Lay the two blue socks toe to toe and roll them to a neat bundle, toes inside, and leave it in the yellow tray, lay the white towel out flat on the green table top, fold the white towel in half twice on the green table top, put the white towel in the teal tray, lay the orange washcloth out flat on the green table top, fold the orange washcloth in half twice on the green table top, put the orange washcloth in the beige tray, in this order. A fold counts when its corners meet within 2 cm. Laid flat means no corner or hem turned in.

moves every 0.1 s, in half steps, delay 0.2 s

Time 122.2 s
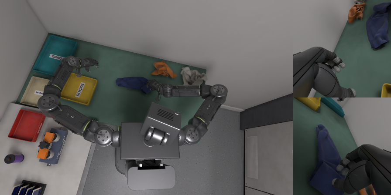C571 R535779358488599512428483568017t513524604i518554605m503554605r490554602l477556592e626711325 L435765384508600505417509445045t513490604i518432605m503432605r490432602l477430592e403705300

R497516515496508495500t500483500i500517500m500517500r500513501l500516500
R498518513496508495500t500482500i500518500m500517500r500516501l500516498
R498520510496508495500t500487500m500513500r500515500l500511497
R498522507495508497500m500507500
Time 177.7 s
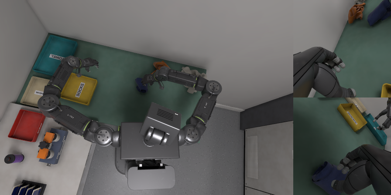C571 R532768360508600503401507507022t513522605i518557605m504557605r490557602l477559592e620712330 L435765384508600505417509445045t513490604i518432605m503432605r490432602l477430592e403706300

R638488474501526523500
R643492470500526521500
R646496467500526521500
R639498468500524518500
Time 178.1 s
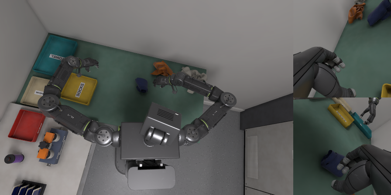C571 R552766356495600504403494522022t513522605i518557605m504557605r490557602l477559592e639712311 L435765384508600505417509445045t513490604i518432605m503432605r490432602l477430592e403705300

R600498475500516513500
R558500485
hold
R509500498500502500500
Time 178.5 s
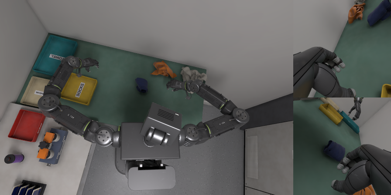C571 R573765351485599506407484534022t513522605i518557605m504557605r490557602l477559592e650710289 L435765384508600505417509445045t513490604i518432605m503432605r490432602l477430592e403705300

hold
hold
L542504488500504500500t500503500i500497500m500497500r500497500l500497500
L584510478500506500500t500508500i500492500m500491500r500491500l500494499
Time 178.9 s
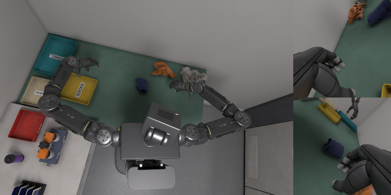C571 R575766351484598507408483536022t513522605i518557605m504557605r490557602l477559592e651710286 L435765384508600505417509445045t513490604i518432605m503432605r490432602l477430592e403705300

L616516472500510500500t500513500i500487500m500486500r500486500l500491498
L629518469500512503500t500516499i500484499m500483500r500484500l500489496e511494522
L633518467498512501500t500514499i500487499m500487500r500487500l500489495
Re500500503 L636516468500512500500l499492496e524486540
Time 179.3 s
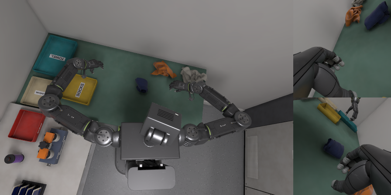C571 R575765351484599507408483536022t513522605i518557605m504557605r490557602l477559592e651710286 L445766382507600505415509447061t513497605i518424605m503424605r490423602l477424591e403705301

L637514466500512500500
L636512468500512500500
L634512466500512500500
L634512466500512500500e553480565
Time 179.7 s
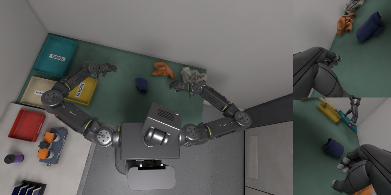C571 R576766351484599507408483536022t513522605i518557605m504557605r490557602l477559592e651710286 L466769377506600504412508453081t513510603i518411604m503411605r490410602l476413586e406704306

Re498500504 L634514466500512500500
L632514466500512500500
R499498498 L632514466500512500500
L634516466500512500500
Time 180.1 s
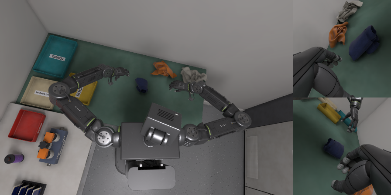C571 R576766351484599507408483536022t513522605i518557605m504557605r490557602l477559592e651710286 L488772372506600504409507459081t513511603i518411604m503411605r490410602l476412586e414700316

L634518466500512500500e594496570
L629520469500512500500
L594514477e565516542
L554508486
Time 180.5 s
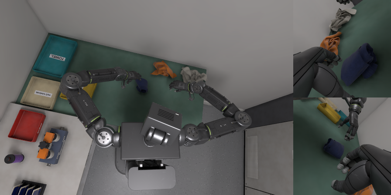C571 R576766351484599507408483536022t513522605i518557605m504557605r490557602l477559592e651710286 L509774367505600503407506465081t513511603i518411604m503411605r490410602l476412586e428696327

hold
hold
L500498497500502500500
L500498497
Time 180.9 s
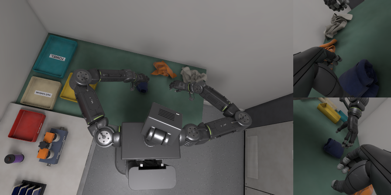C571 R576766351484598507408483536022t513522605i518557605m504557605r490557602l477559592e651710286 L521776365505600503405506468081t513511603i518411604m503411605r490410602l476412586e436698332

hold
hold
L504516502498500501500
L507534505500500503500
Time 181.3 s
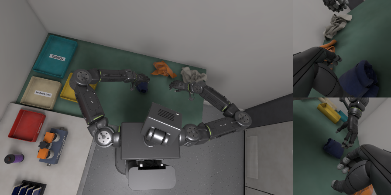C571 R576766351484598507408483536022t513522605i518557605m504557605r490557602l477559592e651710286 L521776364505600502405506469081t513511603i518411604m503411605r490410602l476412586e436698332

L509546508498500504500
L509550508500500506500
L508548506500500506500
L505546503500498506500
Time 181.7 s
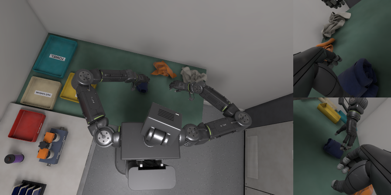C571 R576766351484599507408483536022t513522605i518557605m504557605r490557602l477559592e651710286 L522780365504600502405504469081t513511603i518411604m503411605r490410602l476412586e438701334

L503544500
L502542499
L502540499500500500500
L499536498
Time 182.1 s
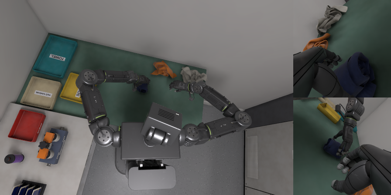C571 R576766351484599507408483536022t513522605i518557605m504557605r490557602l477559592e651710286 L524788366501600501405501468081t513511603i518411604m503411605r490410602l476412586e442705336

L499524498e511512504
hold
hold
hold
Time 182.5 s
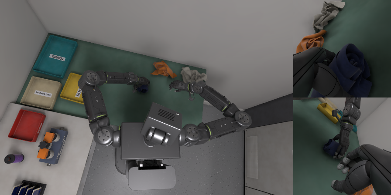C571 R576766351484598507408483536022t513522605i518557605m504557605r490557602l477559592e651710286 L524794367501600501405501468081t513511603i518411604m503411605r490410602l476412586e444709336

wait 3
L497500497
hold
L495500497
hold
L497500497
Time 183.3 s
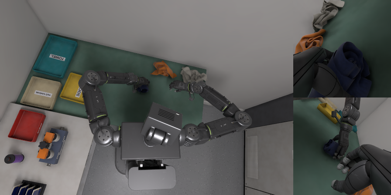C571 R576766351484598507408483536022t513522605i518557605m504557605r490557602l477559592e651709286 L524795367501600501405501468081t513511603i518411604m503411605r490410602l476412586e444709336

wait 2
Lt500496501i500501500m500501500r500501500l500501500
Lt500488501i500506501m500507500r500506500l501505503
L497498497t500483501i500511501m500512500r500511500l501508504
Lt500486500i500514500m500512500r500511500
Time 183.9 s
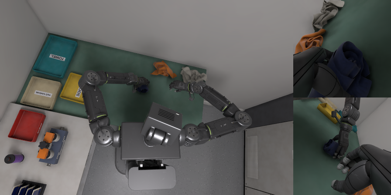C571 R576766351484598507408483536022t513522605i518557605m504557605r490557602l477559592e651709286 L524795367501600501405501468081t513509604i518412605m503411605r490411602l476413586e444709336

Lt500487500i500512500m500512500r500511500l500508503
Lt500487500i500512500m500512500r500511500l500509502
Lt500487500i500513500m500512500r500511500l500510502
L499498496t500495500i500512500m500512500r500512500l500512501
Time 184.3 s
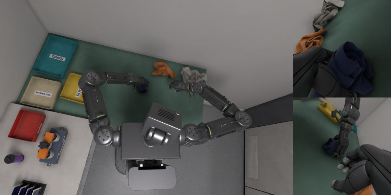C571 R576766351484598507408483536022t513522605i518557605m504557605r490557602l477559592e651709286 L523795367501600501405501468052t513491604i518427605m503426605r490425602l477423591e444709336

Lt500497500i500505500m500510500r500511500l500511500
Lt500498500i500504500m500505500r500505500l500504500
Lm500503500r500504500l500503500
L499498496t500499500i500501500m501500500l500503500
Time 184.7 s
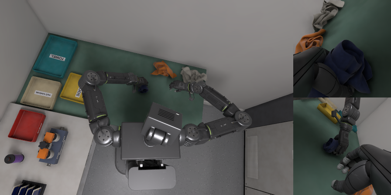C571 R576766351484598507408483536022t513522605i518557605m504557605r490557602l477559592e651709286 L523795366501600501405501468032t513484604i518439605m503439605r490439603l477437592e444709336

Lt500495499i500503499m500502499r500506500l500507500
Lt501489498i500506499m500504499r500506500l500506500
L500496497t501485496i500508498m500505499
Li500507499m500505500l500503500
Lt500492498r500503499l500503500
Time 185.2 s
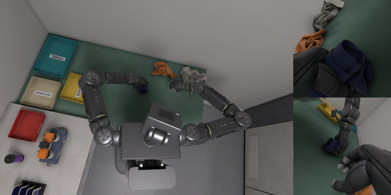C571 R576766351484598507408483536022t513522605i518557605m504557605r490557602l477559592e651709286 L523795366501600501405501468025t513479604i518442605m503441605r490444603l477443592e444709336

Lt500498500i500503500
L497500497t500500501i500502500r500504500l500503500
Lt500501501r500503500
Lt499501501i500501500r500503500l500502500
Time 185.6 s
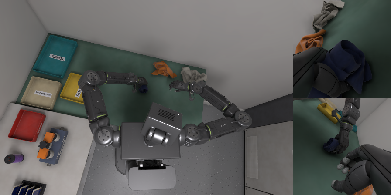C571 R576766351484598507408483536022t513522605i518557605m504557605r490557602l477559592e651709286 L524794366501600501405501468015t513474603i518446605m503445605r490447602l477446592e444708336

Ll500502500
L497496497r500502500
L495480497t500499500
L489462496500498500500
L484448493
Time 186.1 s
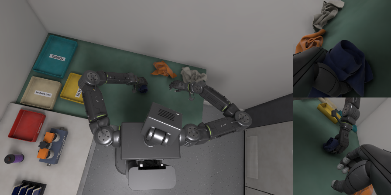C571 R576766351484598507408483536022t513522605i518557605m504557605r490557602l477559592e651709286 L523794366501600501405501468018t513477604i518446605m503446605r489450602l477449592e444708336

L482440492500496500500
L481438490t500499500
L482438492
L482438492500498500500e477458485
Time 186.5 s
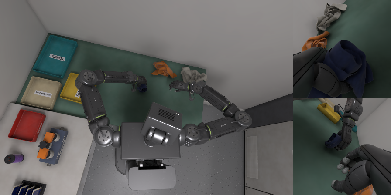C571 R576766351484598507408483536022t513522605i518557605m504557605r490557602l477559592e651709286 L522788366501600501406501467018t513477604i518446605m503446605r489451603l477450592e440704335

L484442490500498500500
L488456492r500501500
hold
hold
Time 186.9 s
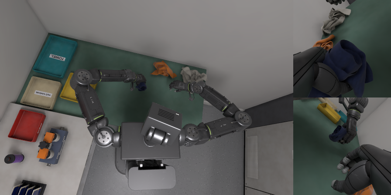C571 R576766351484598507408483536022t513522605i518557605m504557605r490557602l477559592e651710286 L519778365501600501406501466019t513478605i518446605m503446605r489451603l477450592e436698333

hold
hold
L455492494499498498500
L414484489500496497500
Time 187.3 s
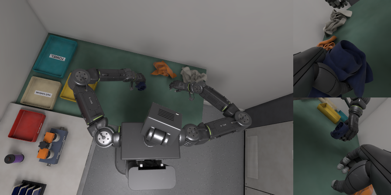C571 R576766351484598507408483536022t513522605i518557605m504557605r490557602l477559592e651710286 L518775364501600501406501466019t513478605i518446605m503446605r489451603l477450592e435696332

L379480485502496496500
L367480483502496496500e396508416
L364482483502496496500
L367484483
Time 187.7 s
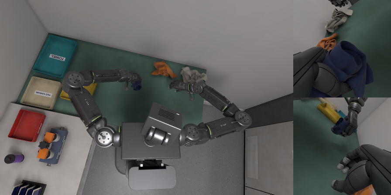C571 R576766351484598507408483536022t513522605i518557605m504557605r490557602l477559592e651710286 L508773364502600501407502464019t513478605i518446605m503446605r489451603l477450592e426696326

L368488484502498496500e417524400
L366492486502498496500
L365496484502496496500
L365498481500496497500
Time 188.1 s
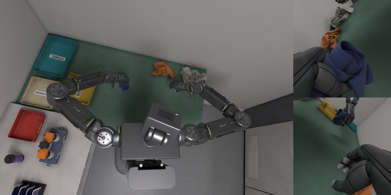C571 R576765351484598507408483536022t513522605i518557605m504557605r490557602l477559592e651710286 L487771362504600503407505462019t513478605i518446605m503446605r489451603l477450592e410699310

L364496480500496497500
L361496480500496497500
L358500479502496496500
L358502479502494496500
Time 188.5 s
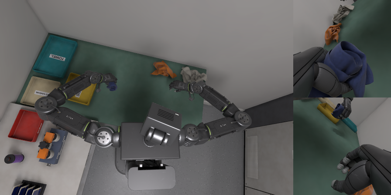C571 R575765351484598507408483536022t513522605i518557605m504557605r490557602l477559592e651710286 L466770360506600504408507461019t513478605i518446605m503446605r489451603l477450592e400703294

L359506477
L359506477500494497500
L359510477500494497500
L363512478502494496500
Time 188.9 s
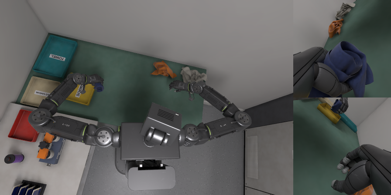C571 R575765351484599507408483536022t513522605i518557605m504557605r490557602l477559592e651710286 L444770357509599505410510458019t513478605i518446605m503446605r489451603l477450592e396706281

L374514479502494496500
L389516482503494497500
L417518487503494497500
L441520490
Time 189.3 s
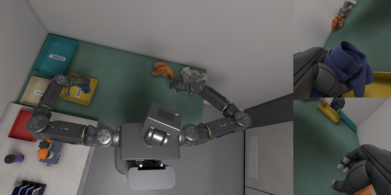C571 R575765351484599507408483536022t513522605i518557605m504557605r490557602l477559592e651710286 L422772354511599506411513455019t513478605i518446605m503446605r489451603l477450592e395707274

L467524492502496499500
L485528495502498499500
L495536497
L499542498502500499500
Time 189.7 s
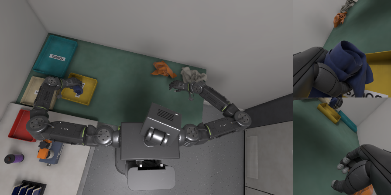C571 R575765351484599507408483536022t513522605i518557605m504557605r490557602l477559592e651710286 L410775352513599507413515453019t513478605i518446605m503446605r489451603l477450592e395708274

L500548500502500499500
L502554499
L502560499503500497500
L500560497
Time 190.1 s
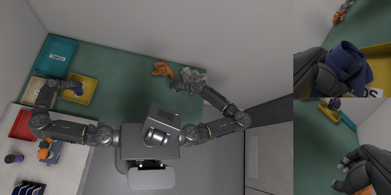C571 R575765351484599507408483536022t513522605i518557605m504557605r490557602l477559592e651710286 L410782352514599508413516453019t513478605i518446605m503446605r489451603l477450592e395709276

L499544498
hold
hold
hold
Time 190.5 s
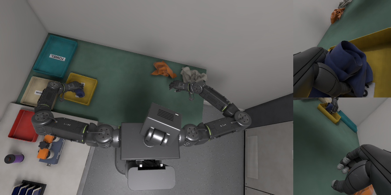C571 R575765351484599507408483536022t513522605i518557605m504557605r490557602l477559592e651710286 L410791352516598509413518453019t513478605i518446605m503446605r489451603l477450592e396712281

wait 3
L503498497
hold
hold
L502498499
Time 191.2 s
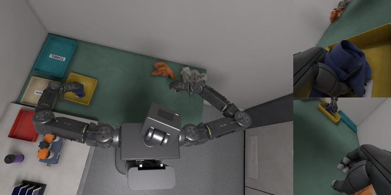C571 R575765351484599507408483536022t513522605i518557605m504557605r490557602l477559592e651710286 L410792352515598509413518453019t513478605i518446605m503446605r489451603l477450592e396712281

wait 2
L502500499498500501500t500502500i500497501m500498501r500497500l500497500
L502500499497500503500t499514502i500484503m500484503r499482503l497483501
L503500497497500505500t500528500i500473502m500475503r500469502l498469497
L503500497497500505500t500529498i500472498m500473500r500467499l499471495
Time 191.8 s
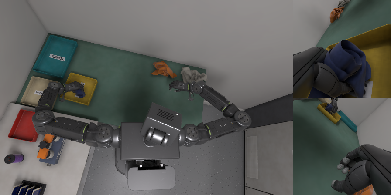C571 R575765351484599507408483536022t513522605i518557605m504557605r490557602l477559592e651710286 L410792352515598509413517453022t513479605i518444606m503445605r489449603l477448592e396712281

L500502497497500505500t500525495i500480496m500479498r501478497l502480493
L500500500497500505500t500515495r501488497l502491495
L502498499498500507500t500504498i500494498l501495497
L503498497498500507500t500499500m500498499r500497499
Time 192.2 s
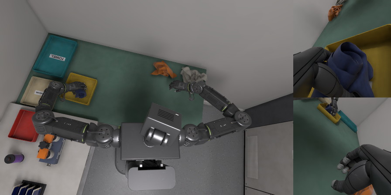C571 R575765351484599507408483536022t513522605i518557605m504557605r490557602l477559592e651710286 L410793352512599507413514453081t513510603i518414605m503414606r489414603l475415587e396712281

L503498497498500507500
L502498499497500505500t500498501l501501501
L502492499l501501500
L502486499498500504500
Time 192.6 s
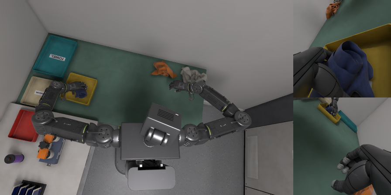C571 R575765351484599507408483536022t513522605i518557605m504557605r490557602l477559592e651710286 L410793352508599505412510453081t513511603i518411604m503411605r490410602l476412585e396712281

L502474499
L502460499l499498499
L502446499
L502436499
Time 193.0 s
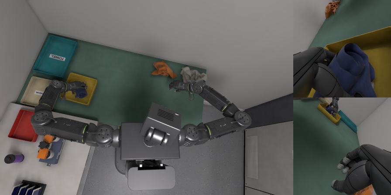C571 R575765351484599507408483536022t513522605i518557605m504557605r490557602l477559592e651710286 L410790352507600504412508453081t513510603i518411604m503411605r490410602l477415587e396711280

L503430497
L503428497
L506432498500498500500
L509438498499496498500
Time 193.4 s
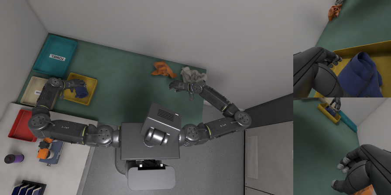C571 R575765351484599507408483536022t513522605i518557605m504557605r490557602l477559592e651710286 L410780352506600504412508453081t513510603i518411604m503411605r490410602l476412586e395709276

L521444503500492497500
L538450507500490497500
L562454510502488499500
L583458513502486499500
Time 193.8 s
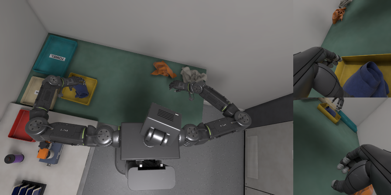C571 R575765351484599507408483536022t513522605i518557605m504557605r490557602l477559592e651710286 L412771352507600504414508450081t513510603i518411604m503411605r490410602l476412586e395707272

L602460518502486499500
L616462522502486499500
L624466525500486497500
L624470525502486496500
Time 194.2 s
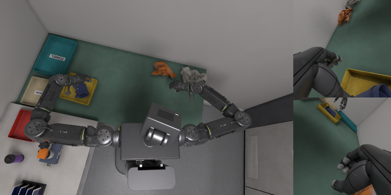C571 R575765351484599507408483536022t513522605i518557605m504557605r490557602l477559592e651710286 L425764355506600505418508444081t513510603i518411604m503411605r490410602l476412586e394707270

L594478517
L555486508
L523492502502498499500
hold
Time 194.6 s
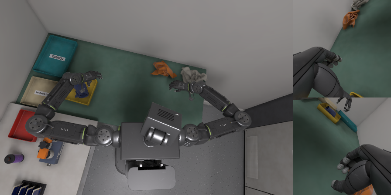C571 R575766351484599507408483536022t513522605i518557605m504557605r490557602l477559592e651710286 L443760359507600506422509438081t513510603i518411604m503411605r490410602l476412586e395706275

hold
hold
hold
hold
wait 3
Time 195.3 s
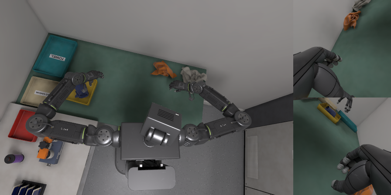C571 R575765351484599507408483536022t513522605i518557605m504557605r490557602l477559592e651710286 L444760359507600506422510438081t513510603i518411604m503411605r490410602l476412586e395706276

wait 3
L479510503495504507500t500490501i500505501m500506500r500506500l500504502
L457520505490508516500t500484501i500511501m500511500r500512500l501508504
L443528507486510520500t500484501i500512501m500512500r500512500l501508504
L437530507484512524500t500487500i500508499m500512500r500512500l500506503
L436532502484512524500t500494500i500508499m500512500r500512500l500508503
L435532501484512524500t500494500i500510500m500511500r500510500l500511502
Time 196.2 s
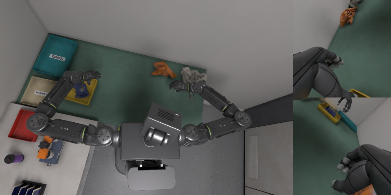C571 R575765351484599507408483536022t513522605i518557605m504557605r490557602l477559592e651710286 L439762360501600502420502440062t513496604i518422606m503421605r490420602l477419589e395706278

L435534501484512524500t500494500i500501500m501500500r500504500l500507501
L433534502484512524500t500488499i500502500m500499500r500502500l500504500
L433536505485512526500t500499500i500503500m500502500r500502500
L436534505484512524500t500499500l500502500
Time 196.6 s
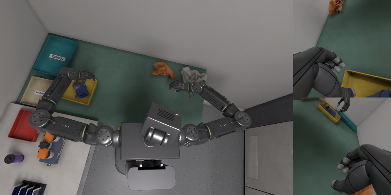C571 R575765351484599507408483536022t513522605i518557605m504557605r490557602l477559592e651710286 L428768360489599494417487446043t513488604i518431606m503432605r490432602l477430592e396707282

L452524502489508518500t500505501r500501500
L473512499494506511500t500503500
hold
hold
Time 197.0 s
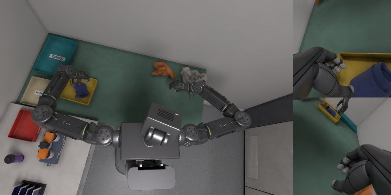C571 R575765351484599507408483536022t513522605i518557605m504557605r490557602l477559592e651710286 L418773361476596487416472453038t513484604i518434606m504434605r490434602l477432592e398708287

hold
L500498500
L502500499
L509510489498498504500
L519520479497498508500
